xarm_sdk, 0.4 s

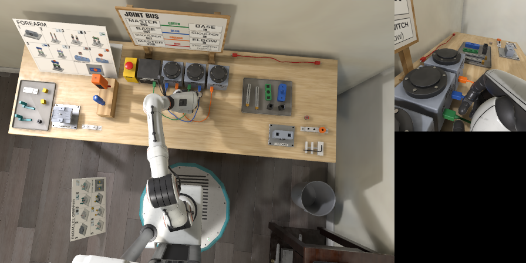R 666 -11 837, 47 -2 -88, -7 -100 -2, 3, tips 24 49 155, 25 85 157, 9 61 104, -14 58 93, -30 55 84. Base. Camera 272 -74 2205, 14 1 -99, 5 -100 0
arm.set_servo_cartesian([665.7, -11.4, 836.8, -178.9, -27.8, -4.4])
arm.set_gripper_position(17)
arm.move_thumb(24.3, 48.8, 154.9)
arm.move_index(25.4, 84.5, 156.7)
arm.move_middle(9.2, 61.3, 104.2)
arm.move_ring(-14.0, 57.8, 92.6)
arm.move_little(-30.0, 55.1, 84.0)
base.move(0.0, 0.0, 0.0)

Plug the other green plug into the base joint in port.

arm.set_servo_cartesian([658.2, -11.7, 854.1, -178.7, -27.6, -4.5])
arm.set_gripper_position(30)
arm.move_thumb(24.4, 47.2, 155.0)
arm.move_index(25.2, 86.3, 156.7)
arm.move_middle(9.2, 62.0, 105.2)
arm.move_ring(-14.0, 56.8, 94.1)
arm.move_little(-29.8, 55.2, 84.5)
base.move(-0.2, 0.0, 0.0)
